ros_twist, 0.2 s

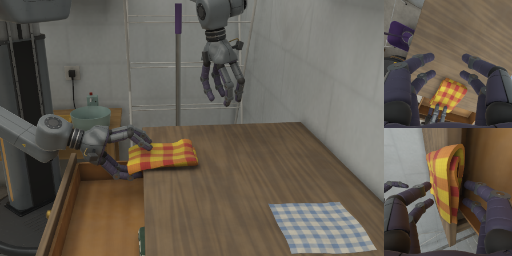R 692 -103 780, 66 66 -34, -24 -24 -94, 71, tips 22 -45 176, 22 45 176, -22 45 176, -22 -46 176. L 813 144 934, 13 13 -98, 93 -35 7, 59, tips 22 39 176, 22 -39 176, -22 -39 176, -22 39 176. Camera 1467 -866 1314, -57 73 -38, 79 62 1

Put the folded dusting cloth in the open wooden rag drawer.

right_twist: {linear: {x: -0.005, y: -0.005, z: 0.022}, angular: {x: 0.00, y: 0.00, z: 0.00}}
right_gripper: {position: 0.063}
right_thumb: {thumb_x: 0.000, thumb_y: 0.025, thumb_z: 0.000}
right_index: {index_x: 0.000, index_y: -0.024, index_z: 0.000}
right_middle: {middle_x: 0.000, middle_y: -0.025, middle_z: 0.000}
right_ring: {ring_x: 0.000, ring_y: 0.022, ring_z: 0.000}
left_twist: {linear: {x: 0.000, y: 0.000, z: 0.000}, angular: {x: 0.00, y: 0.00, z: 0.00}}
left_gripper: {position: 0.059}
left_thumb: {thumb_x: 0.000, thumb_y: 0.000, thumb_z: 0.000}
left_index: {index_x: 0.000, index_y: 0.000, index_z: 0.000}
left_middle: {middle_x: 0.000, middle_y: 0.000, middle_z: 0.000}
left_ring: {ring_x: 0.000, ring_y: 0.000, ring_z: 0.000}
